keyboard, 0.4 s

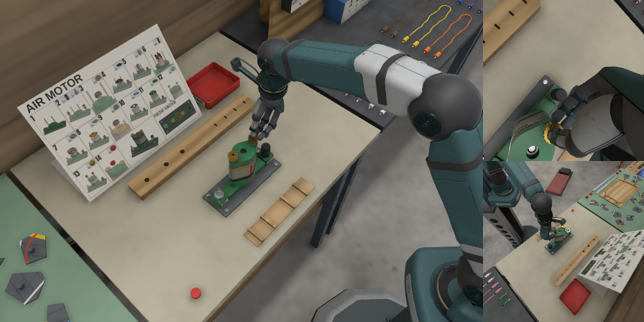R 36 797 647, -42 80 -43, 56 60 57, 7, tips 15 38 123, 21 60 124, 4 60 125. Base. Camera 964, 0 82 58, 100 0 0

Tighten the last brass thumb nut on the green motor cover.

> d4 s6 e48 x2
